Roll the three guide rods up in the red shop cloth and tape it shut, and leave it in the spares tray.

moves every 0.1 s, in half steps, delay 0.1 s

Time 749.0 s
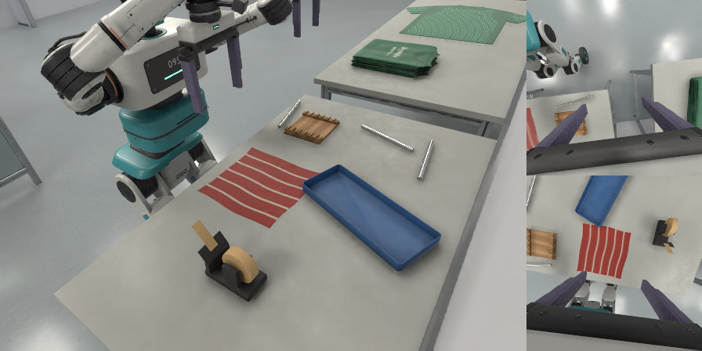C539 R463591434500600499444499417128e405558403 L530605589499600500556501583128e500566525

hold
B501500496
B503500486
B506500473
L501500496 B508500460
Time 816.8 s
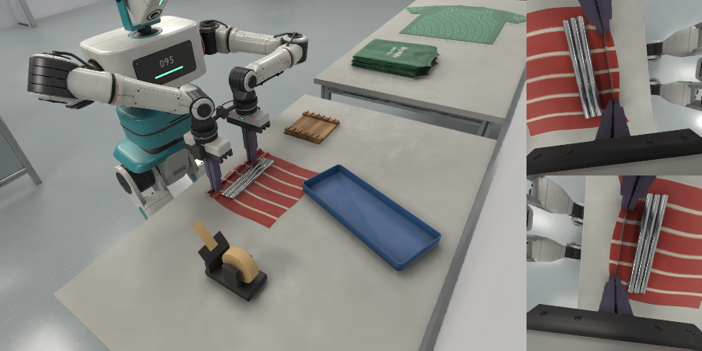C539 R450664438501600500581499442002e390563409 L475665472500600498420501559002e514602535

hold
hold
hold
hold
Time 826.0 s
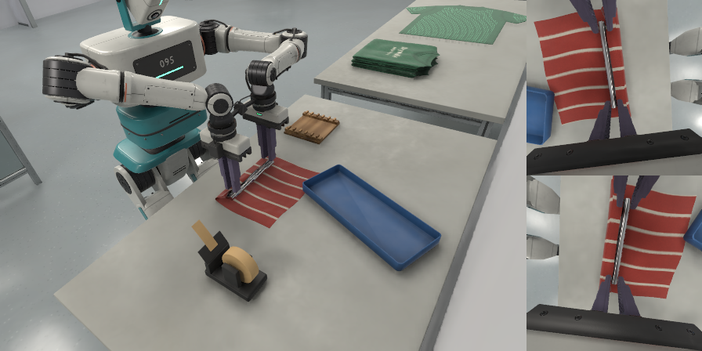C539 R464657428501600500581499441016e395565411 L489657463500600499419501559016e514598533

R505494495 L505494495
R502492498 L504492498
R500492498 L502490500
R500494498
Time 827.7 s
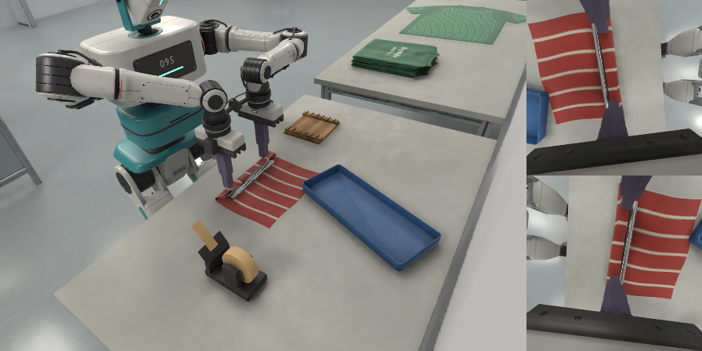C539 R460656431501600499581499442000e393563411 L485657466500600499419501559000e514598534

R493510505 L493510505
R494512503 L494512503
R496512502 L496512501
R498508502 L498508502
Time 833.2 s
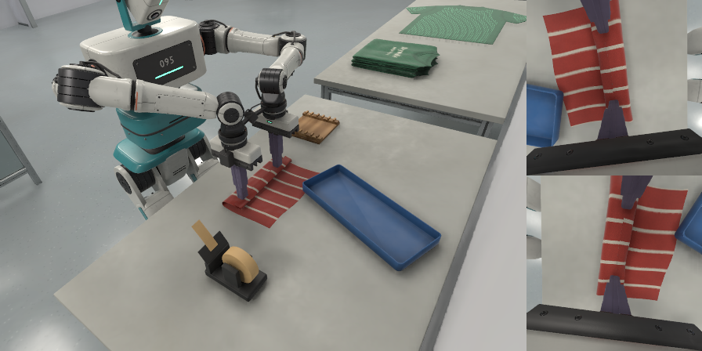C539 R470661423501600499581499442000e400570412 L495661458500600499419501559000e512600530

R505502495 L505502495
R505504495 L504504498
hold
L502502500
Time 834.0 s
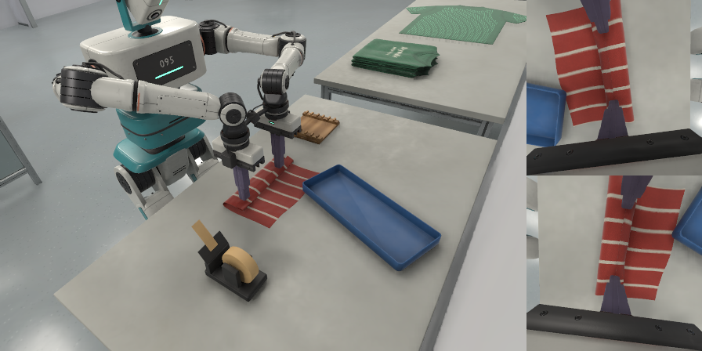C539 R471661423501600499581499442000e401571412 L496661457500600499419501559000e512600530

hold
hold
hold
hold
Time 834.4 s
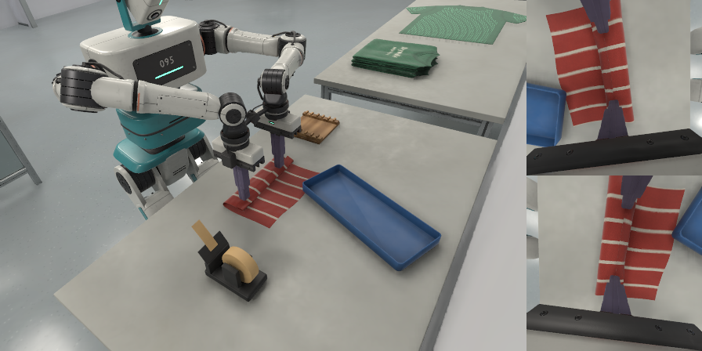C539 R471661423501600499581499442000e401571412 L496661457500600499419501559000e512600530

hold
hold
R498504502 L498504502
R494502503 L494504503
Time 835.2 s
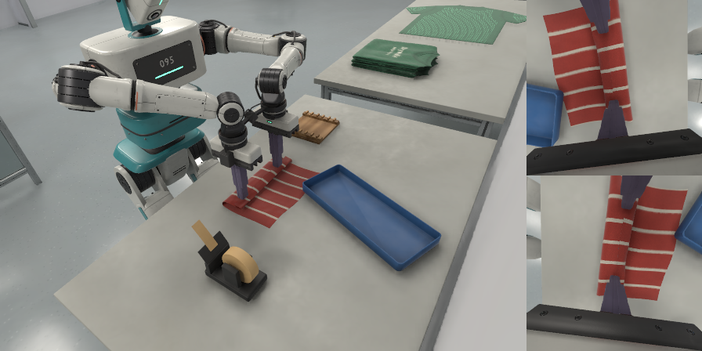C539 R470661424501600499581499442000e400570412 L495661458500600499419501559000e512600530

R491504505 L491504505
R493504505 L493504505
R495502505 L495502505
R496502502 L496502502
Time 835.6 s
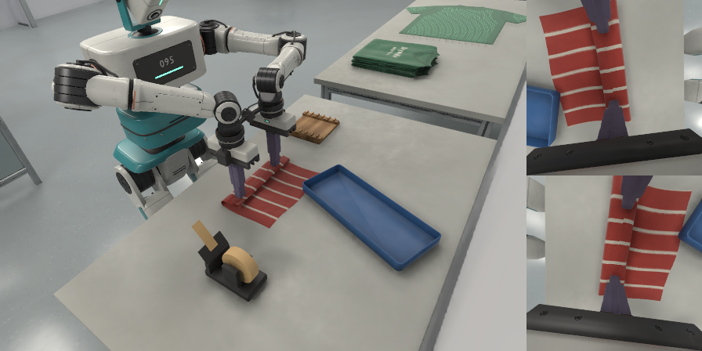C539 R468661425501600499581499442000e399569411 L493661459500600499419501559000e513600531

hold
hold
hold
L500500500
R500498500 L500498500
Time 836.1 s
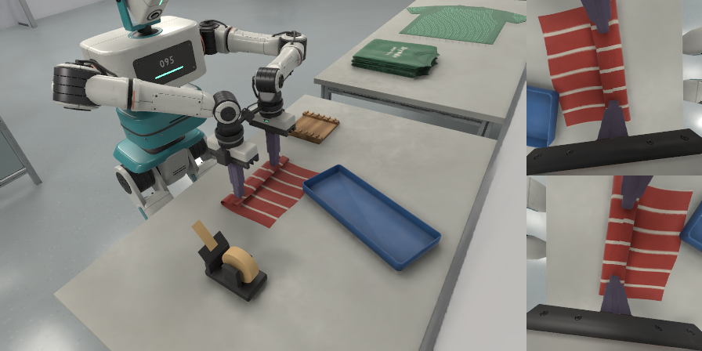C539 R468661425501600499581499442000e399569411 L493661460500600499419501559000e513600531

R500494500 L500494500
R502492500500502502514 L500490498500500502514
R500490500502502504507 L498490498502500504507
R498492502505500507514 L498494500505500505514
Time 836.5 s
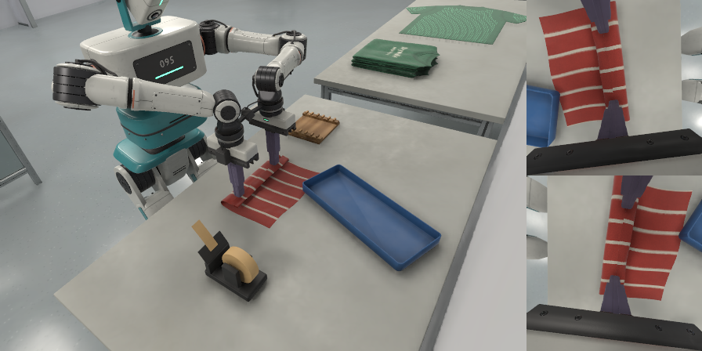C539 R468660425500600499581499441000e399569412 L493660460499600499419500559000e513599531

R498496500507500509500 L498498500507500509500
R498496502510500513509 L498498500510502513519
R498496502510500515500 L498498502510502515500
R498498502510500515527 L498498502510500513519
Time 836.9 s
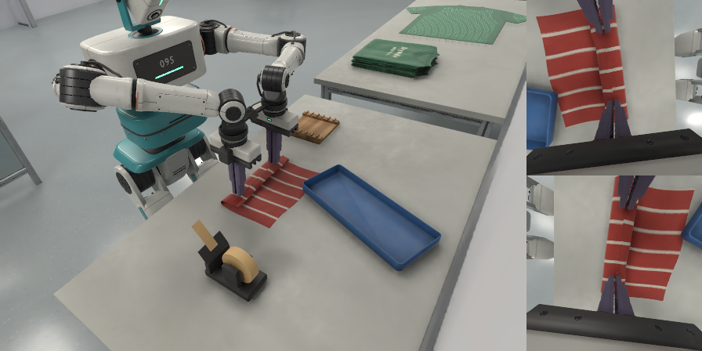C539 R467658426493600505580508441004e401571413 L492659460493600504420491559012e512599529

R498498502510502513500 L498498502510500513500
R498498502510502513504 L498498500510500513504
R498500502509500509500 L498500500507500511500
R498502502507500507500 L498502500505502507500
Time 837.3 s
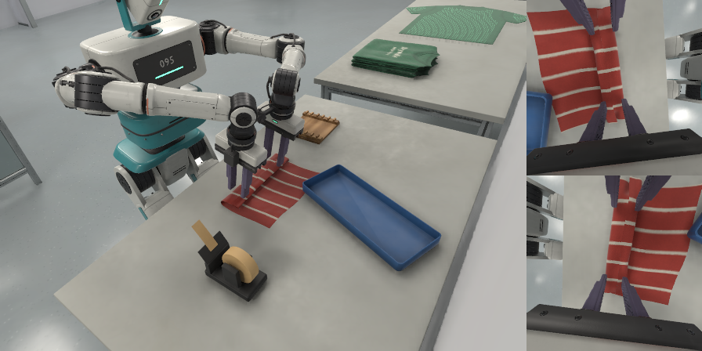C539 R467658426483598513578521442035e406575415 L492658460482598512421479558035e510600525

R500504500 L500504502
L500506500
L500504500
R500502500
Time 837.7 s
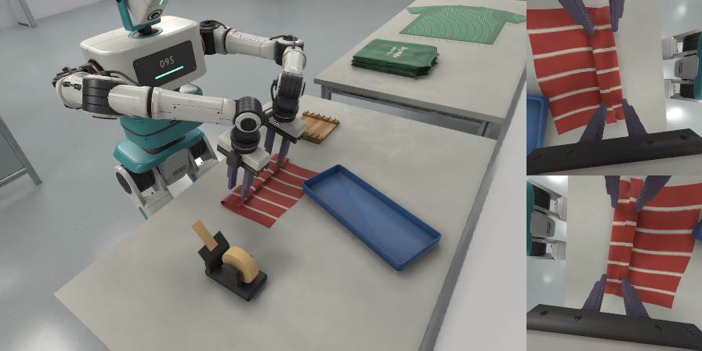C539 R467658426480597516578526442035e408577415 L492659460479597514422475558035e509601524

hold
hold
R500502498 L500502500
R502504498 L500504500
R502506498 L500508500
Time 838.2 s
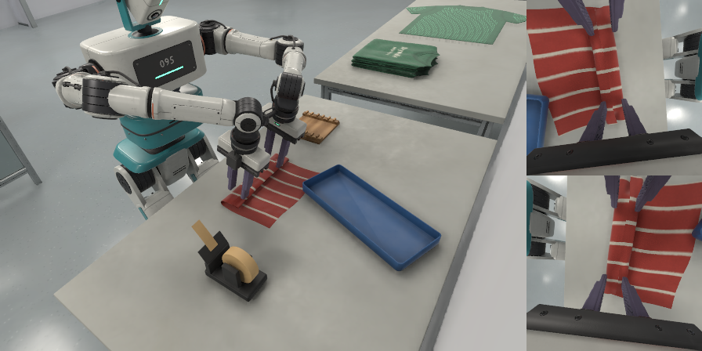C539 R467659426480597515578525442035e408577415 L492659460479597514422475558035e509601524

R502506500 L500508500
R502508500 L500508500
R500508500 L500508500
R500508502 L500508500
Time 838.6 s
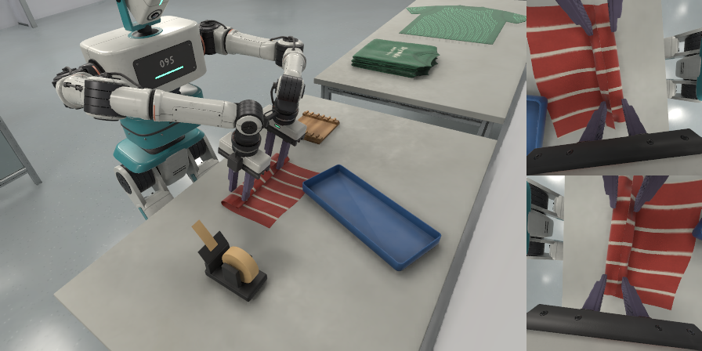C539 R467660426480597516578525442035e408578416 L492661460479597514422475558036e509602524

R500508500 L498508500
R500506500 L500506500
L500504500
R498502500
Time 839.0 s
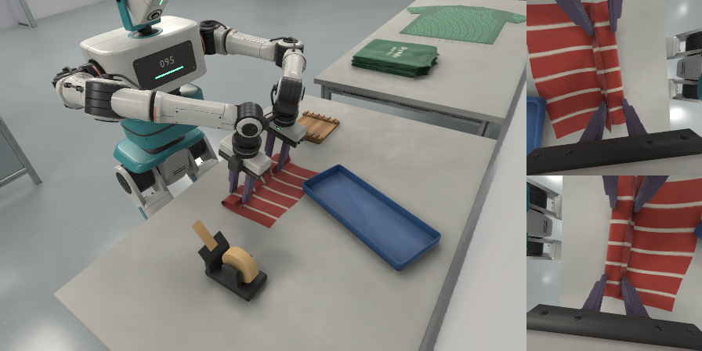C539 R468662426480597515578525442035e409579416 L492662460479597514422475558036e509602524

hold
R500502500
hold
hold
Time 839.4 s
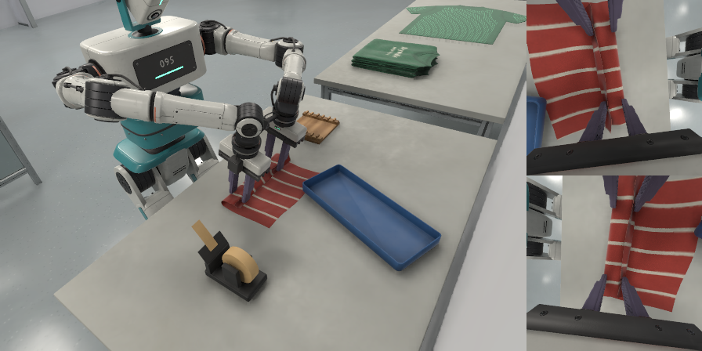C539 R467662426480597515578525442035e409579415 L492662460479597514422475558036e509602524

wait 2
R500502500
hold
R500504500
L500504500
hold
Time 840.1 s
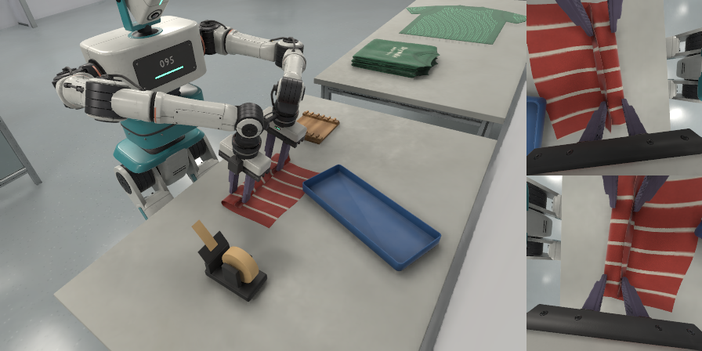C539 R468662426480597515578525442035e409579415 L492662460479597514422475558036e509602524

hold
R500502500500500500495 L500502500500500500494
hold
R502502500 L502504498
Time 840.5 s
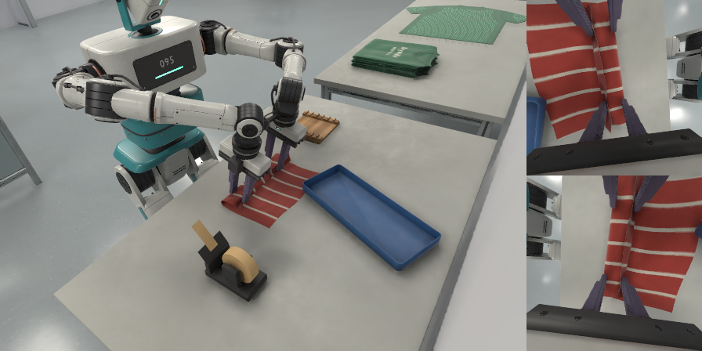C539 R468662426480597516578525442035e409579416 L492662460479597514422475558036e509602524

R504502498500500502500 L504504498502500502500
R504504498 L504502498
R503502496502500502500 L504502498502500502500
R504502498502500502497 L504502498500500502497
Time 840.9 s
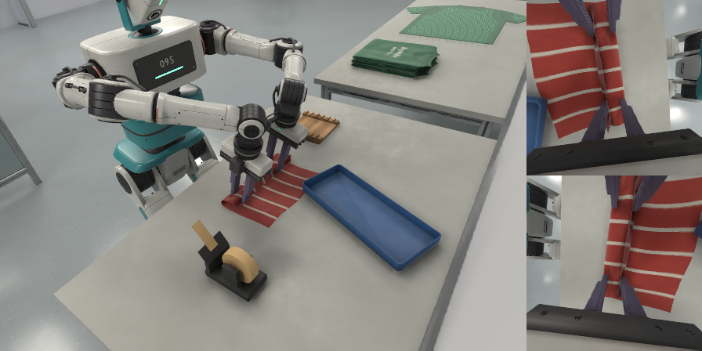C539 R468662426479596516577526442030e410580416 L492662460478596515423474558030e509602523

R504502498
R502502498 L502504498
R504504498500500502500 L504504498502500502500
R505504495 L506502497
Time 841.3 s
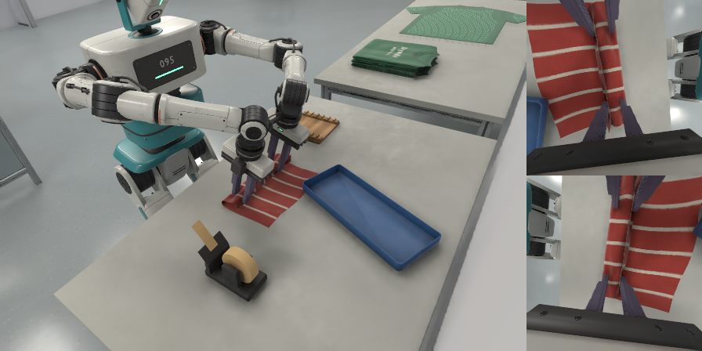C539 R469662425478596517577528443028e411581417 L493663459477596515423473558028e508602522

R505504495502500502500 L506502497502500502500
R503504496502500502503 L503504496
hold
L502504498500500500500
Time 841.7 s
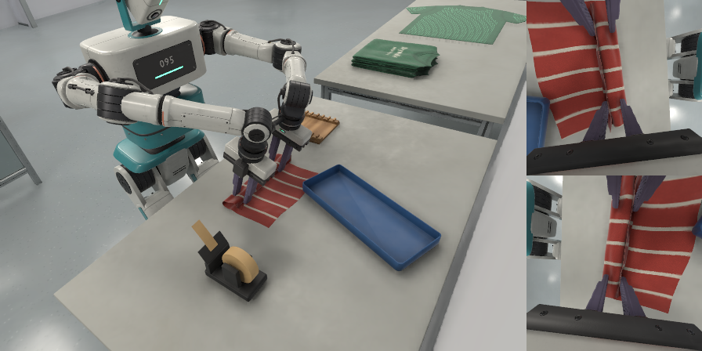C539 R469662425476595519577531443028e413583418 L494663459476595517423470557028e507602521

L502502500
R502502498500500498497
hold
R502502498500500500497
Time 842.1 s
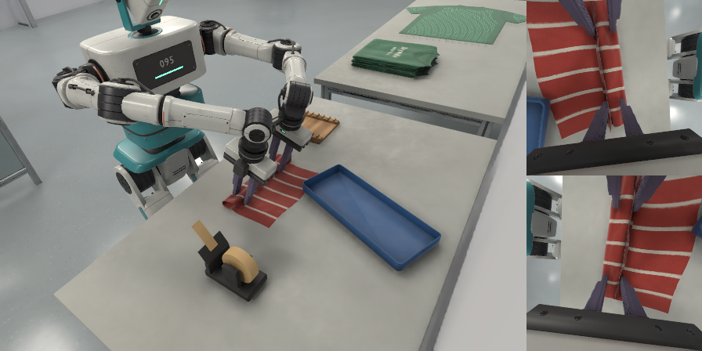C539 R469662424476595518577530443031e413583418 L494663459476595517423470557028e507602521

R502502498498500500497
R502502500
R502502500
hold
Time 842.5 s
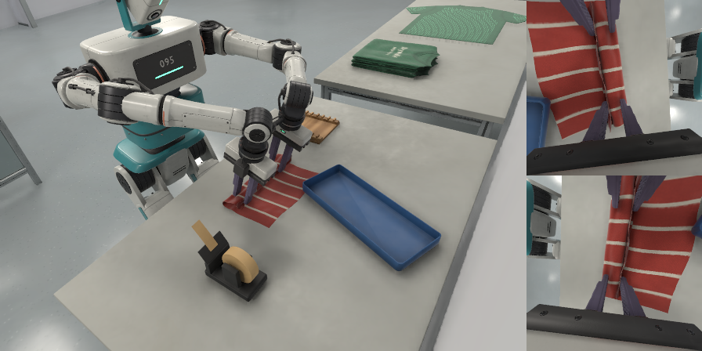C539 R469662424476595518577530443028e413583419 L494663459476595517423470557028e507602521

hold
hold
R502502500500500500495 L502502500500500500495
L502504498
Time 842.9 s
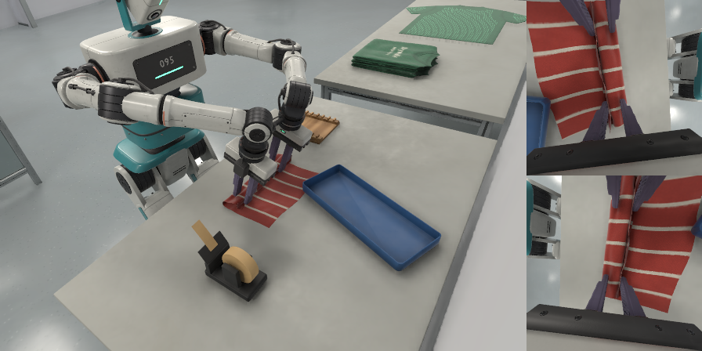C539 R469662424476595518577530443028e413583419 L494663459476595517423470557028e507602521

R502506498500500500500 L502504498500500502500
R504504498502500502500 L504504498502500502500
R505504495 L504506498502500502500
R505504495502500502500 L504506498502500502500
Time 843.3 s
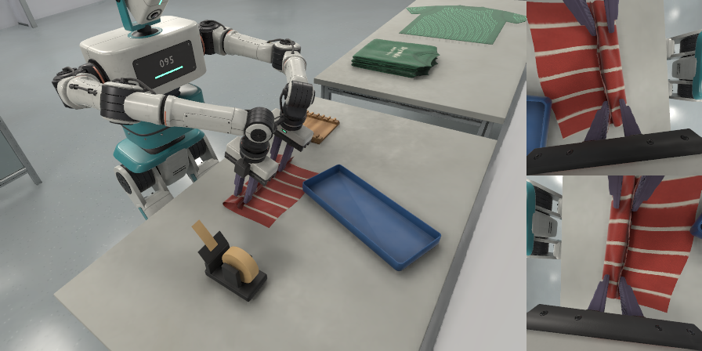C539 R470662424475595519576532444024e414584420 L494662458475595518424469557024e507602520

R504504498502500502497 L504504498502500502496
hold
R504504498500500502500 L502504498500500502500
R504502498 L504504498502500504500
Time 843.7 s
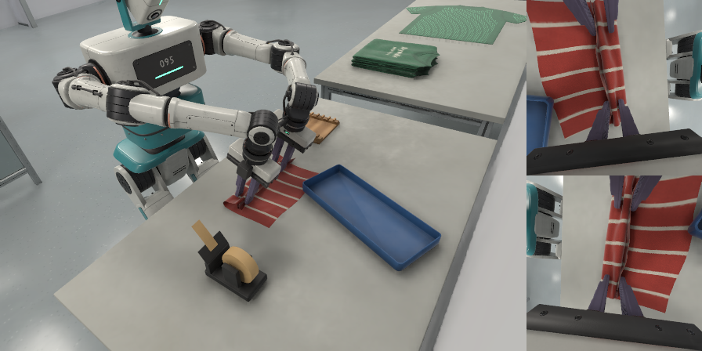C539 R471662423473594520576534444023e416585421 L495662458473594519424467556021e506602518

R504502498502500504500 L503504496502500504500
R504504498 L504502498502500502500
R504502498502500502496 L504502498502500502497
R504502498502500502500 L502502498502500502497
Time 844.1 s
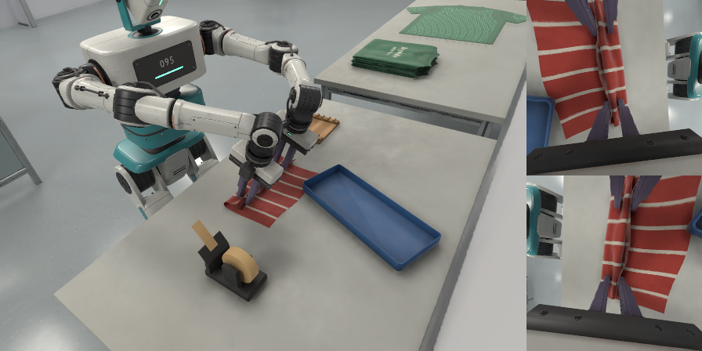C539 R472662423471593522575536444017e419588424 L496662457470593521425464555020e504602515

R504504498 L502502498500500502497
R504502498502500504500 L504504498502500504500
R505502495503500506500 L505504495503500506500
R503504496502500504500 L503502496502500504500
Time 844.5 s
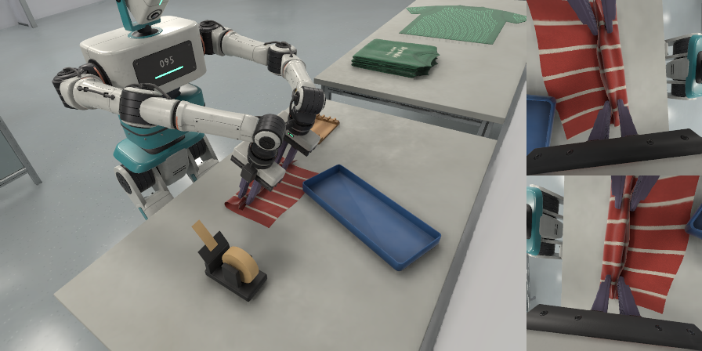C539 R472662422469592524574539445017e421590427 L496663457469592522426462555017e503602514

R504504498502500502504 L504502498502500502500
R502502498500500502500
hold
hold
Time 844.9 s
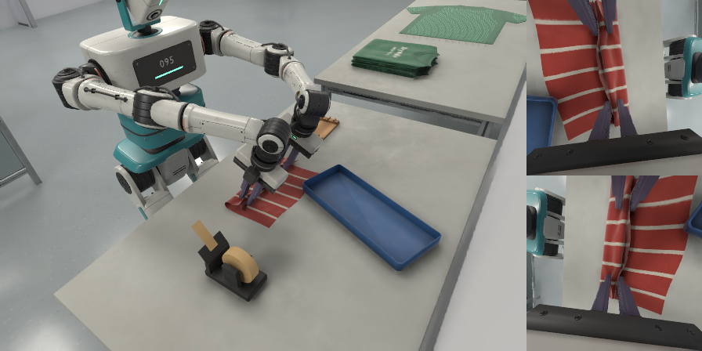C539 R473662422467591525573541446017e425595432 L497662456466591524427459554017e501602511

R502504498
R502504498500500500496
hold
hold
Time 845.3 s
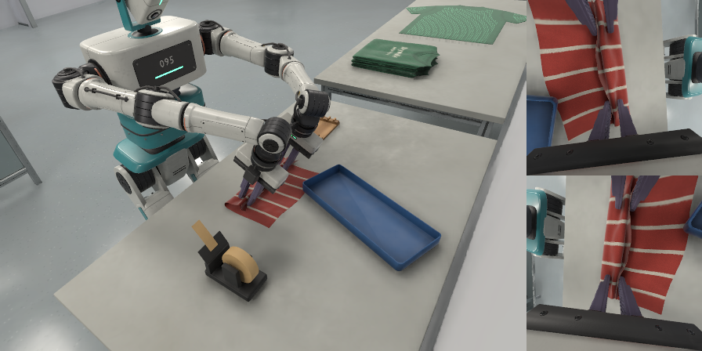C539 R473662422467591525573542446020e425595432 L497663456466591524427459554017e501602511

hold
hold
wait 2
R502504500500500500504
hold
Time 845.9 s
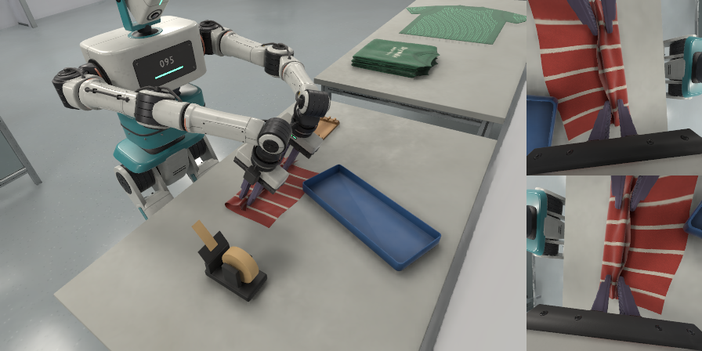C539 R473662422467591525573542446017e426595433 L497663456466591524427459554017e501602511

hold
hold
R502504498498500500496
hold
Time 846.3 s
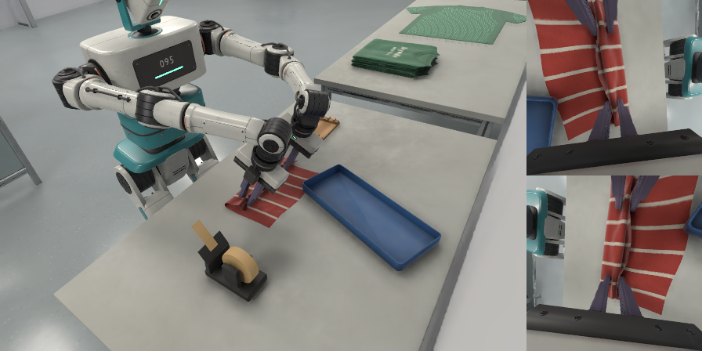C539 R473662422467591525573542446020e426595433 L497663456466591524427459554017e501602511

hold
R502502498 L502500498500500500503
R502498498500500498503 L502498498
R504496498500500498504 L504496498500500500504
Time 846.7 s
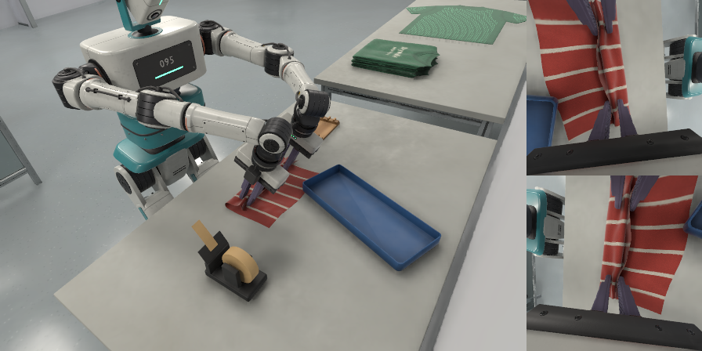C539 R473662422467591525573542446017e426596434 L497662456466591524427459554017e501602511

R504492498 L504492498
R504490499 L504490499
R504488499e516514530 L502490500
R500488498 L500488500
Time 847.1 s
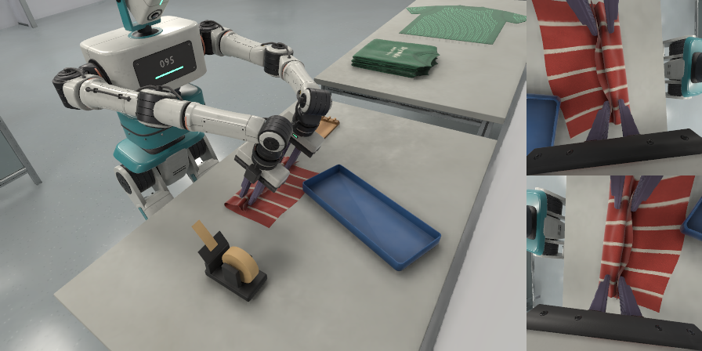C539 R474661421468591525573541446021e426595434 L498661456466591524427459554021e500601511

R500490500 L500488500
R498488498498500498497 L498488500498500498497
R496492501496500497500 L496490502495500495500e516490518
R492494503493500491493e451450432 L495494507495500491493
